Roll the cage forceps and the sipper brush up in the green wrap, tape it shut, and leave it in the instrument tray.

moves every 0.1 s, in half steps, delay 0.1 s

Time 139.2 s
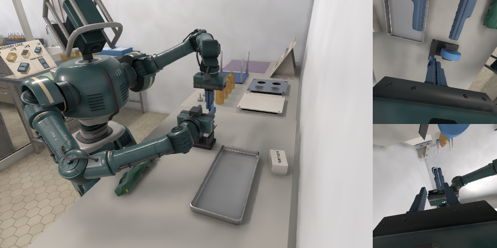C529 R516591442540500592408500540042e420606385 L519599458500600500409500541001e515549534

hold
R499500499500500500497
hold
R499500501500500500497
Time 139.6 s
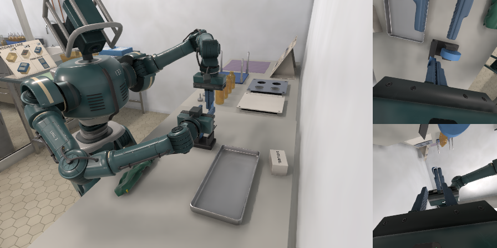C529 R516591442540500591409500540036e420606385 L519599458500600500409500541001e515549534

hold
R500502500500500500492
R504504504
R508508515500500500495
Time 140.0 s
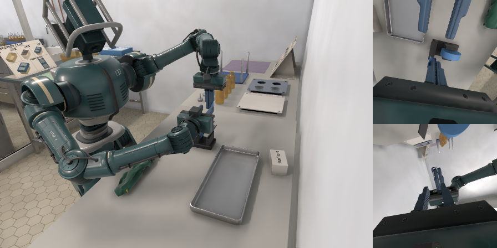C529 R516591442540500591409500540025e420606385 L519599458500600500409500541001e515549534

R510510523
R513512523500500500496
R513514520
R512514522
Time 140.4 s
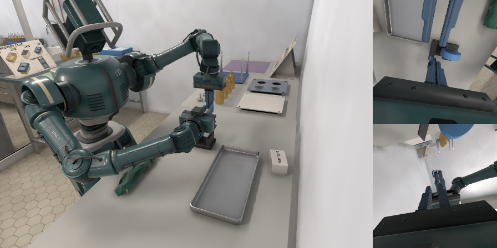C529 R518593446540500592408500540016e423607388 L519599458500600500409500541001e515549534

R508510520
R508504517
R508502515
R506502513
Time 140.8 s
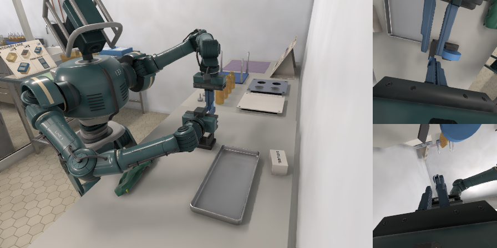C529 R520595450540500592408500540016e424608391 L519599458500600500409500541001e515549534

R505502514e504494502
R506500516
R505498512
R503500506
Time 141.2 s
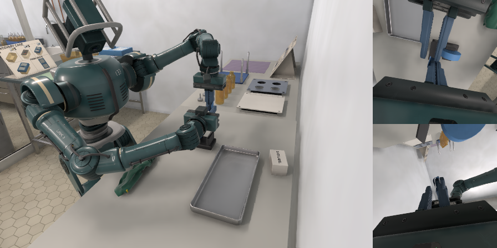C529 R521595454540500592408500540016e426607391 L519599458500600500409500541001e515549534

hold
hold
R500500500500500500484
hold
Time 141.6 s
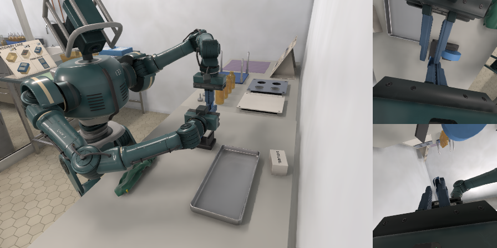C529 R521595454540500592408500540011e426607392 L519599458500600500409500541001e515549534

hold
hold
hold
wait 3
L500500500500500500508
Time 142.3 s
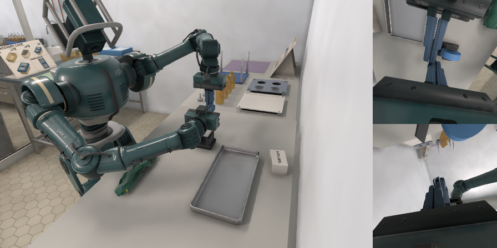C529 R521595454540500592408500540001e426607392 L519599458500600500409500541001e515549534

hold
hold
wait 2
R503500500505500512500
R506502497509500522500
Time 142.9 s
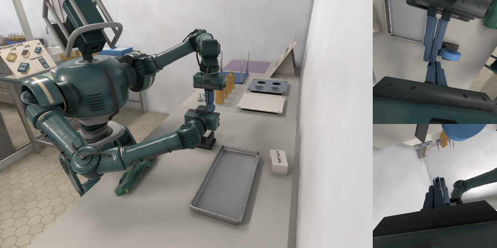C529 R521595454540500591409497540001e426607392 L519599458500600500409500541001e515549534

R506502497511500527500
R506500497513500529500e504506507
R506500497513500529500
R506500497513500526500
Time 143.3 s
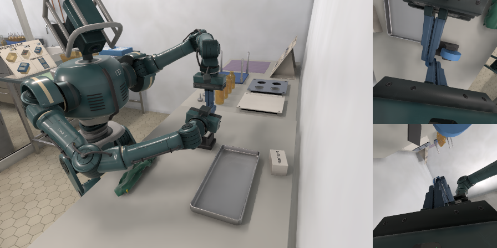C529 R523595453540500591411475539001e427607393 L519599458500600500409500541001e515549534

R506500497513500526500
R506500497513500529500
R507502499514500530500
R506502500514500530500e504502507
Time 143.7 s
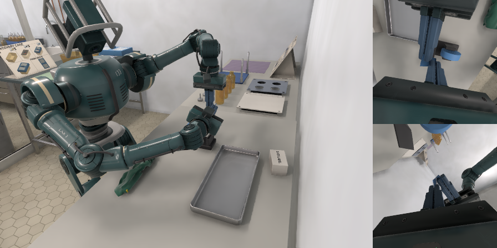C529 R524595453540500592417457536001e428606393 L519599458500600500409500541001e515549534

R506502497514500533500e503504506
R506502497514500533500e503500503
R506504497515502532500e501496501
R504502499515502532500e501500504
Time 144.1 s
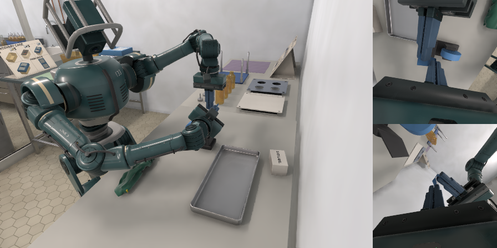C529 R525596453540500592430436531001e429606394 L519599458500600500409500541002e514549534

R504504499515500535500e502506509
R504506499515500535500e504504507
R506506497515502532500e503498503
R504504499515502532500e501498501
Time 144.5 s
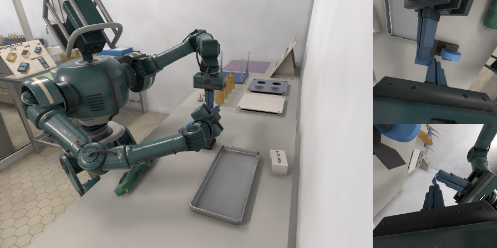C529 R525597453540500591450416522001e429606395 L519599458500600500409500541002e515549534

R504508499515500532500e503504503
R504508499514500533500e504508507
R504506499514500533500
R504506502515502532500
